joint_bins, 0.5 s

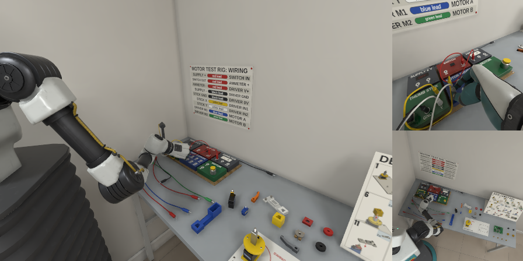R joints -7 25 85 -27 -55 134, 424 -507 65, 67 -9 -74, -15 -99 -2, 1, tips 15 33 125, 16 54 126, 6 44 67, -10 41 59, -22 40 54. Torso joints 452. Base. Camera -459 -511 580, 91 -7 -41, -11 -99 -7

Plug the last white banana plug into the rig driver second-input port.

129 126 121 125 133 131 1 129 135 126 129 122 125 128 129 126 128 129 126 128 129 126 128 128 128 128
